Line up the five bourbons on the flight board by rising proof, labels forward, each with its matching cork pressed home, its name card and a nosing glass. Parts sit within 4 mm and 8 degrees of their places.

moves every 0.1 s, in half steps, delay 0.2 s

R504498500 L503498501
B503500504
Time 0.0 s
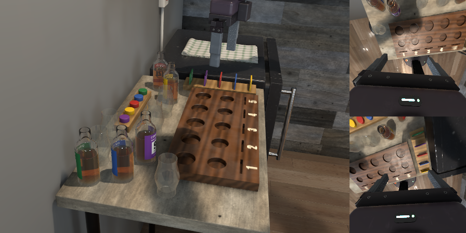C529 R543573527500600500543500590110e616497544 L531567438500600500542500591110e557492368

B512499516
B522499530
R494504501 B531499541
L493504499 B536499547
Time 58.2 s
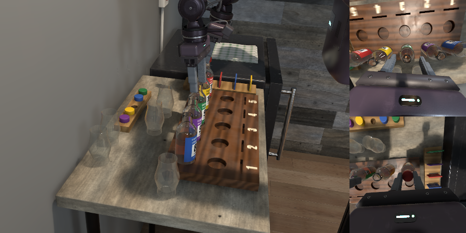C529 R532600520480598505521500598029e593509569 L523602474513599495462500407064e539496414

R502506499
hold
R504510498
hold
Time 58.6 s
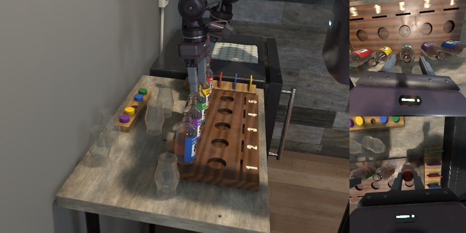C529 R532600520479598505521500598029e593509569 L523602474513599495462500407064e539496415

hold
hold
hold
R504508498
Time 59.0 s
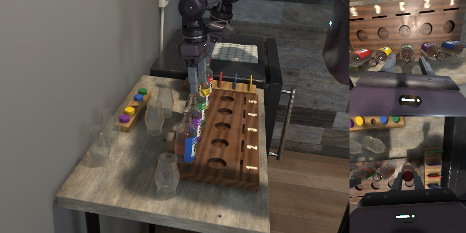C529 R532600520479598505521500598029e593509569 L523602474513599495462500407064e539496415

R504502498
R504500498
R504496498
R504492498
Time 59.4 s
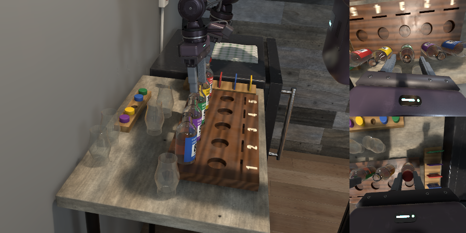C529 R532600520480598505521500598029e593509569 L523602474513599495462500407064e539496415

R504492498
R504492498
hold
hold
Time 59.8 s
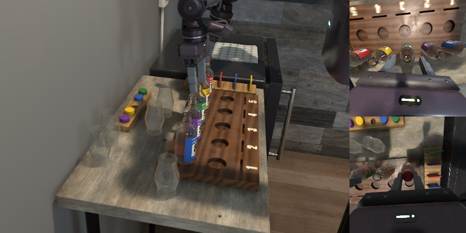C529 R532599521480598505521500598029e593509570 L523602474513599495462500407064e539496414

hold
R504500498
R504502498
R504502498
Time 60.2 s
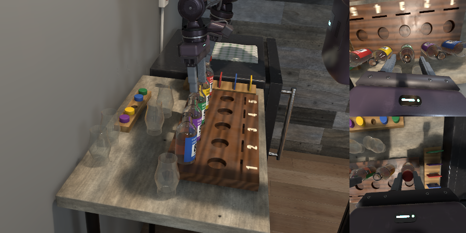C529 R532599521479598505521500598029e593509570 L523602474513599495462500407064e539496414

hold
hold
R504498498
hold
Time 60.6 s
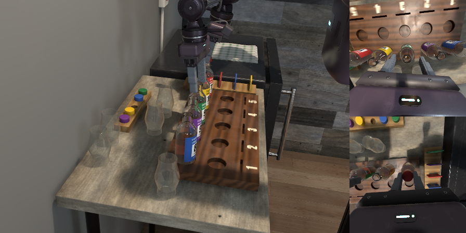C529 R532600521479598505521500598029e593509570 L523602474513599495462500407064e539496414

hold
R504498498502500499514
R504498498502500499509
hold
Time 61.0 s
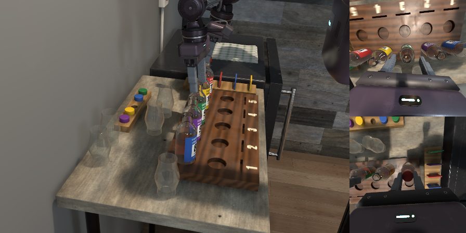C529 R532600521479598505521500598029e593509570 L523602474513599495462500407064e539496414

hold
hold
hold
hold
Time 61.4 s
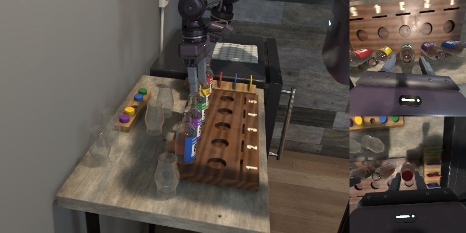C529 R533600521480598505521499598038e593509570 L523602474513599495462500407064e539496414

hold
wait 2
R501496497
R501490497
R501478497e503488496
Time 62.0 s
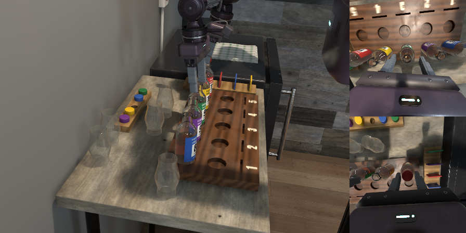C529 R533600521480598505521499598038e593509569 L523602474513599495462500407064e539496414

R501468497e505484496
R500468496e505486496
R500476496e501492497
R503484496e499496498
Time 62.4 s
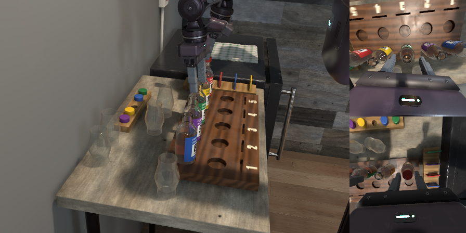C529 R532595521480598505521499598038e594506569 L523602474513599495462500407064e539496414

Re497498499
hold
R501500497
hold
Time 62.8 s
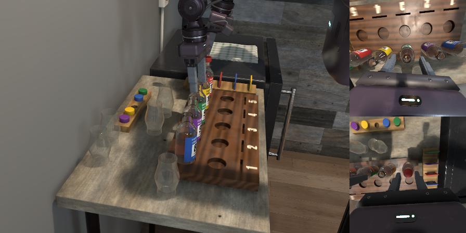C529 R532592520480598505521499598038e595505569 L523602474513599495462500407064e539496414

R501498497 L504498498500498500474
L504496498500496500500
R499498498 L504492498500492500500
R496498497 L503486496500486500500
R495498498 L501482497500478500500
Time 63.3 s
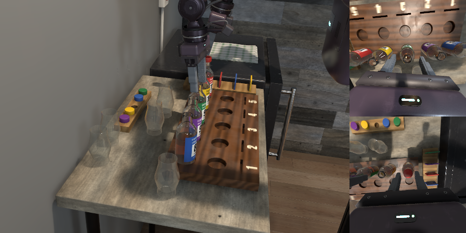C529 R532592520480598505521499598038e594505569 L523602475514599495464500407064e539496414

R492498497 L501480497499472498500
R490500498 L502476499499468498500
R488500499 L504472498500466500500
R486498498 L502474499500464500500
